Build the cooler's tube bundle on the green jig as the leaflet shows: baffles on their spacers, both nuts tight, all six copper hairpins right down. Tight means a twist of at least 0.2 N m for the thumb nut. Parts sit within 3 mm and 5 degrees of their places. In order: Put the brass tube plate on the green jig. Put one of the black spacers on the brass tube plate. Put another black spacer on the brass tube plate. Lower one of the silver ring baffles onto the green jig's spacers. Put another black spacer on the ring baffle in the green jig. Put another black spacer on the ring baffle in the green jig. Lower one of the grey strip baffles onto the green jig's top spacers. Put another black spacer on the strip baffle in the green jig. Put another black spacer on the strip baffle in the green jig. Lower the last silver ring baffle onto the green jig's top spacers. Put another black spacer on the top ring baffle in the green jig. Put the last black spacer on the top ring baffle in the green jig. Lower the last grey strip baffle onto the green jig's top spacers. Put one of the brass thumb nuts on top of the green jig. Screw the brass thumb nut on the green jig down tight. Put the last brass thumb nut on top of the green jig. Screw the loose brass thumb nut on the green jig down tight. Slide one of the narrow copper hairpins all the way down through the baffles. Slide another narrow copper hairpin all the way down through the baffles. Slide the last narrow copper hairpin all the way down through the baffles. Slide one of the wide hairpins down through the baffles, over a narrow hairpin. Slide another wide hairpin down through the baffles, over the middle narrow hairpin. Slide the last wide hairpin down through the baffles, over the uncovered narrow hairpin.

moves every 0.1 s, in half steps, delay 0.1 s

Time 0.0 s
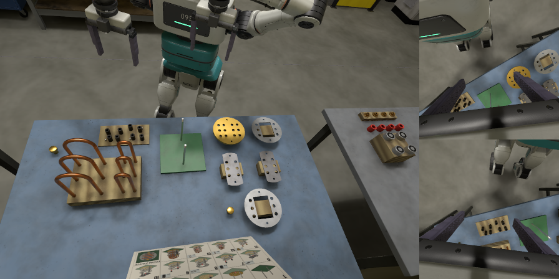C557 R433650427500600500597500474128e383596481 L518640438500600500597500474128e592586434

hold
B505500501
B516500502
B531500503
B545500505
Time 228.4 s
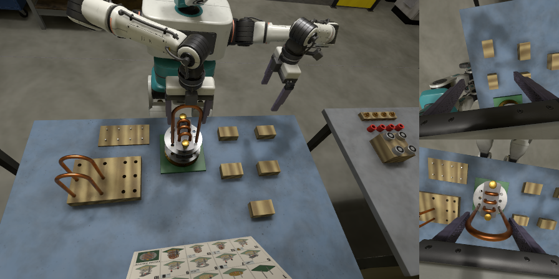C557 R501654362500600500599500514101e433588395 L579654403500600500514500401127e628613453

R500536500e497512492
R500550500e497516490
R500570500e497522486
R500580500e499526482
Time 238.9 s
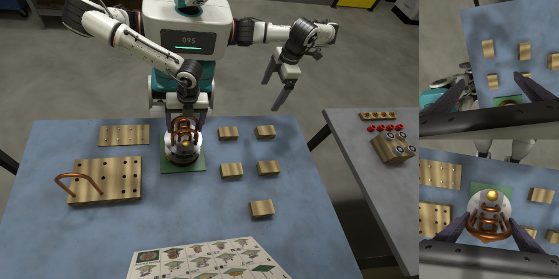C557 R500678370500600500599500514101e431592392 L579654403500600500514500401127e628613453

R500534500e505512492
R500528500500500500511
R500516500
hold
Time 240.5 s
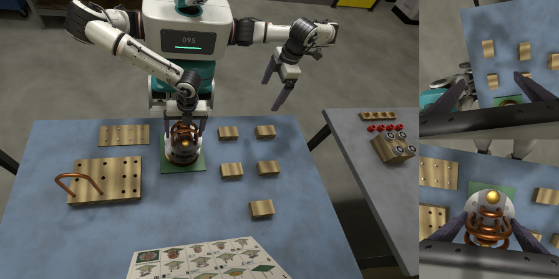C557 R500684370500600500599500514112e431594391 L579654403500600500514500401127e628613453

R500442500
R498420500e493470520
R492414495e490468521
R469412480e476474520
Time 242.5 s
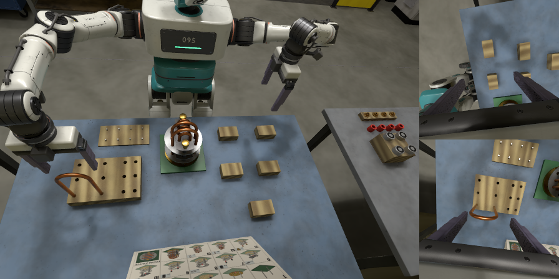C557 R420661317501600501599499514112e410605390 L579654403500600500514500401127e628613453

R493502491
hold
hold
hold
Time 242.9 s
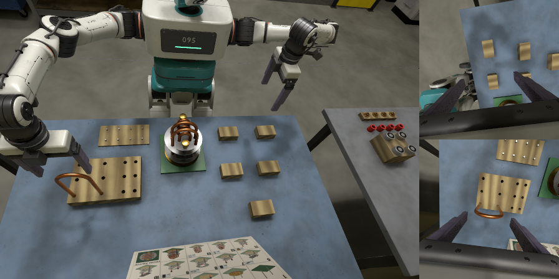C557 R419661316500600500599500514112e411606389 L579654403500600500514500401127e628613453

R502524498
R500550498
R500564500
R500564500
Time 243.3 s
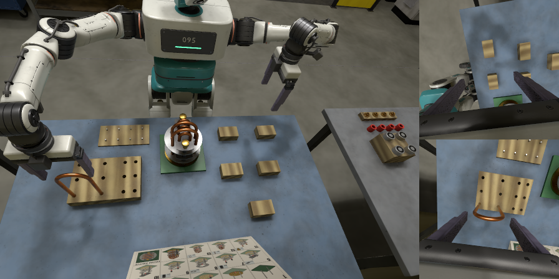C557 R419670316500600500599500514112e407609389 L579654403500600500514500401127e628613453

R500564500
R500564500e488518499
R500556500
R500542500
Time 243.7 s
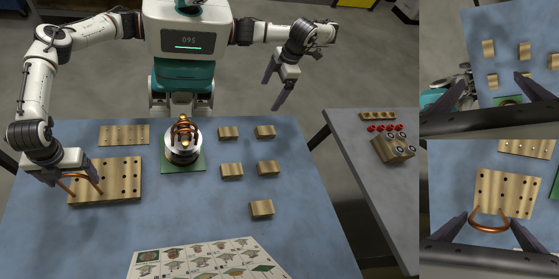C557 R419683316500600500599500514112e404614389 L579654403500600500514500401127e628613453

R500522500
hold
R500500500
R500500500500500500478
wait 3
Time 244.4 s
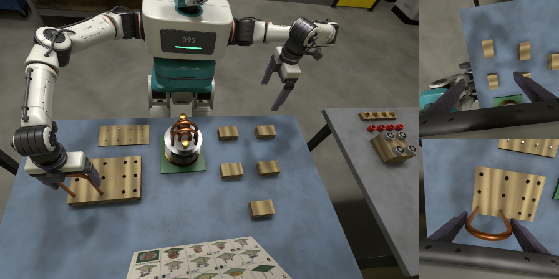C557 R419686316500600500599500514112e404615389 L579654403500600500514500401127e628613453

hold
hold
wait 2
R500490500
R500480500
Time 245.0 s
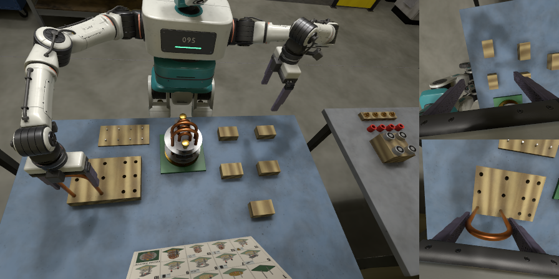C557 R419686316500600500599500514101e404615389 L579654403500600500514500401127e628613453

R500472500
R500466500
R500458500
R500452500
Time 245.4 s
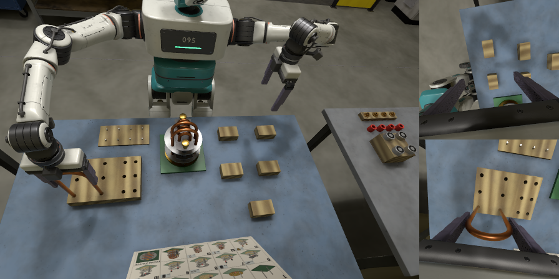C557 R419680316500600500599500514101e405612389 L579654403500600500514500401127e628613453

R502446500
R506440502
R523432516e507462513
R542428533e498450522
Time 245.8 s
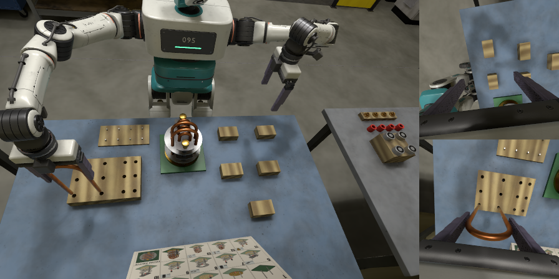C557 R420667316500600500599500514101e407607390 L579654403500600500514500401127e628613453

R559426548
R570428557
R576430560
R580434562
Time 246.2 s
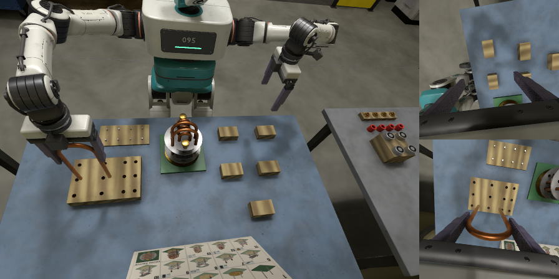C557 R433652327499600499599501514101e406596396 L579654403500600500514500401127e628613453

R582438564e514458521
R582442564e520456522
R584444564e525462518
R586446564e529464516
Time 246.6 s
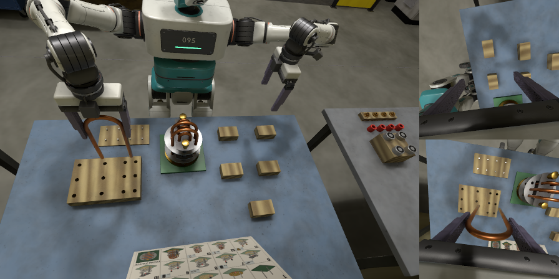C557 R451638341499600500599501514101e409587401 L579654403500600500514500401127e627613453

R585450566e533466516
R587454569e537468517
R587458569e543470515
R589462569e547470515
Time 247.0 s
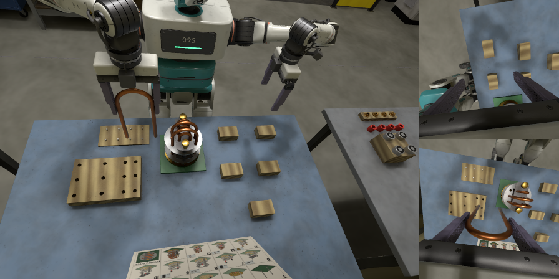C557 R470628355500600500599500514101e418580404 L579654403500600500514500401127e627613453

R589470569e549472516
R589482571e549476516
R585506566e543484511
R576526558e536492507
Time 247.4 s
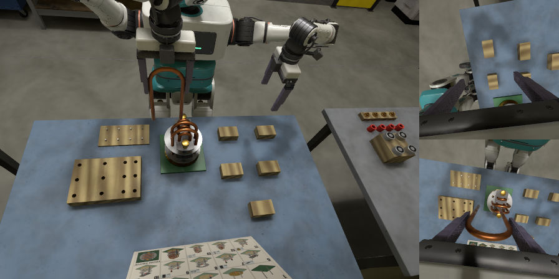C557 R490623370499600500599501514101e428574408 L579654403500600500514500401127e627613453

R547542538e516500497
R523546518e501506492
R506530504e494506494
hold
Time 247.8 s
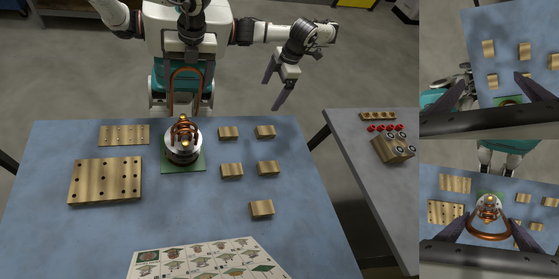C557 R499632377500600500599500514101e431575407 L579654403500600500514500401127e628613453

hold
hold
R500528500
R500560500
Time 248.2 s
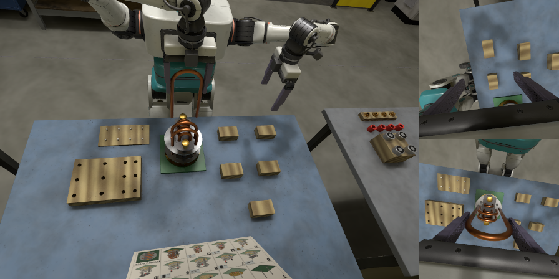C557 R499634377500600500599500514101e430576406 L579654403500600500514500401127e628613453

R500582498e489518483
R500586498e491518483
R498572502e495516484
R500554502e497512488
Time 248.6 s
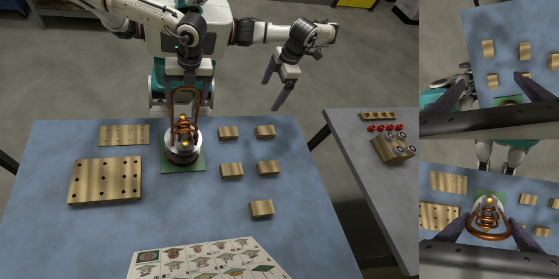C557 R499652377500600500599500514101e428579402 L579654403500600500514500401127e628613453

R500540500
R500536500
R500550500
R500568500
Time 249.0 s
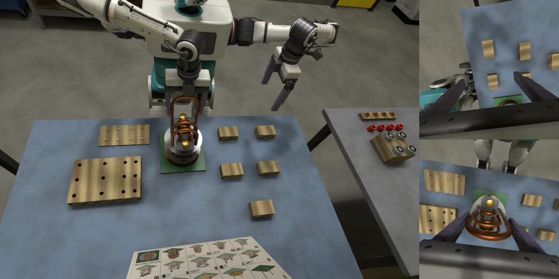C557 R499662377500600500599500514101e428582400 L579654403500600500514500401127e628613453

R500580500e507522482
R500580500e511520483
R500562500
R500544500
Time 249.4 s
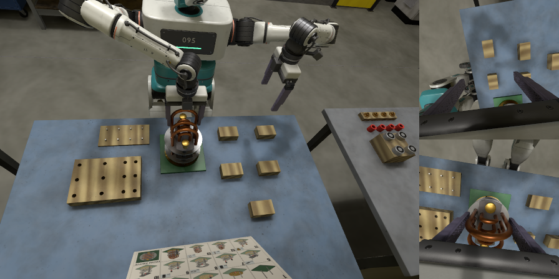C557 R499678377500600500599500514101e430587395 L579654403500600500514500401127e628613453

R500534500
R500530502500500500511
R500516500
hold
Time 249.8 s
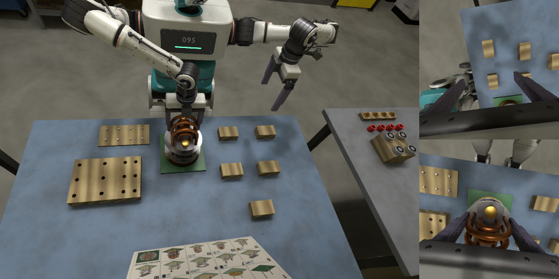C557 R499684377500600500599500514102e431590394 L579654403500600500514500401127e628613453

R500502500
hold
hold
hold
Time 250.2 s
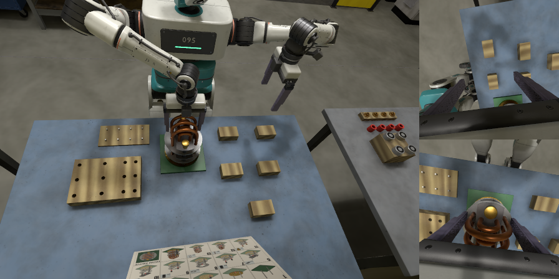C557 R499684377500600500599500514112e431590394 L579654403500600500514500401127e628613453

hold
hold
hold
R500472500
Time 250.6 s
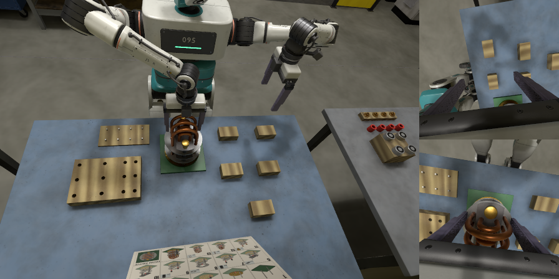C557 R499684377500600500599500514112e431590394 L579654403500600500514500401127e628613453

R500444500
R500424500e492470523
R498416500
R486412501
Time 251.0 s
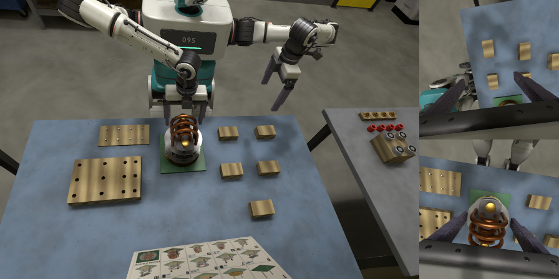C557 R499669377500600500599500514112e428584398 L579654403500600500514500401127e628613453

R466418503500500500516
R431434509e435478533
R403452513e411486540
R387470514e397502539
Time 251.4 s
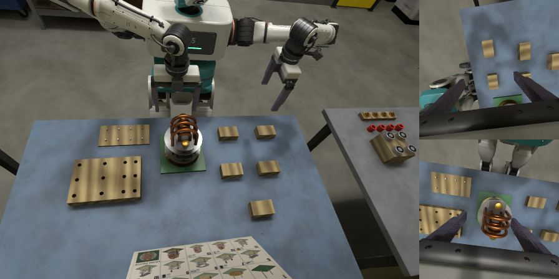C557 R485654379501600499599499514128e414580405 L579654403500600500514500401127e628613453

R381482513e395514540
R379492513e396524545
R379496515e400534549
R379500515e404544551
